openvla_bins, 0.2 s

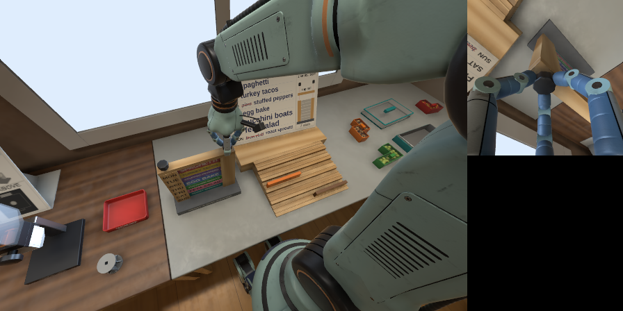R -21 -32 532, -1 57 82, -82 47 -33, 23, tips 0 -21 146, 16 10 145, -16 8 145. Base. Camera 692, 0 -57 -82

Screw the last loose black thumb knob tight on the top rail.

128 128 128 128 178 198 16 128 128 128 129 127 128 129 129 127 128 128 128
